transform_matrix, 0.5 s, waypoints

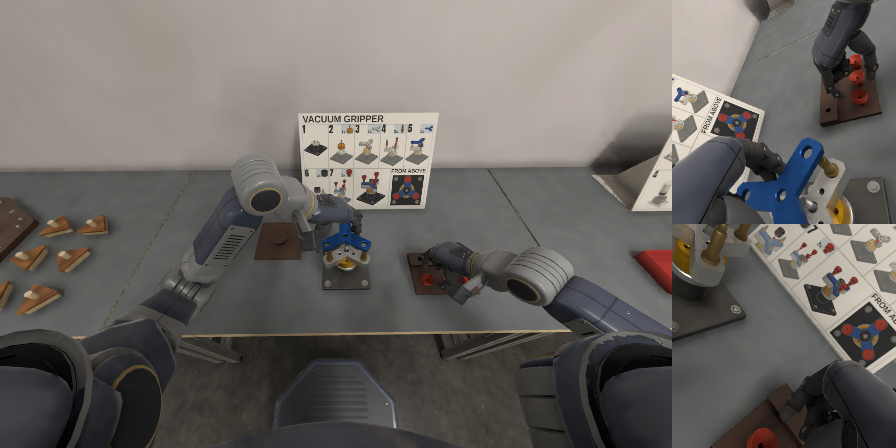R 354 -245 65, 0 0 -100, 92 39 0, 27, tips 15 18 124, 15 76 126, 6 44 74, -10 40 66, -22 39 59. L 393 -3 166, 0 -3 -100, -51 86 -2, 79, tips 15 -2 124, 23 -96 125, 7 -96 125, -10 -43 56, -22 -42 51. Base. Head 0 52. Camera 108 -2 589, 61 0 -79, 0 -100 0
right matrix: -0.391 0.920 0.000 0.354 0.920 0.391 0.000 -0.245 0.000 0.000 -1.000 0.065; gripper: 0.027; thumb: 0.015 0.018 0.124; index: 0.015 0.076 0.126; middle: 0.006 0.044 0.074; ring: -0.010 0.040 0.066; little: -0.022 0.039 0.059
left matrix: -0.863 -0.506 -0.002 0.393 -0.505 0.862 -0.029 -0.003 0.017 -0.024 -1.000 0.166; gripper: 0.079; thumb: 0.015 -0.002 0.124; index: 0.023 -0.096 0.125; middle: 0.007 -0.096 0.125; ring: -0.010 -0.043 0.056; little: -0.022 -0.042 0.051
base: 0.000 0.000 0.000
head: 0.000 0.908

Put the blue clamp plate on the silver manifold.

right matrix: -0.391 0.920 0.000 0.354 0.920 0.391 -0.001 -0.245 0.000 0.000 -1.000 0.065; little: -0.021 0.039 0.059
left matrix: -0.856 -0.516 0.001 0.390 -0.516 0.856 -0.030 -0.008 0.015 -0.026 -1.000 0.157; gripper: 0.064; thumb: 0.016 -0.025 0.123; index: 0.023 -0.084 0.127; middle: 0.006 -0.084 0.124; ring: -0.011 -0.043 0.055
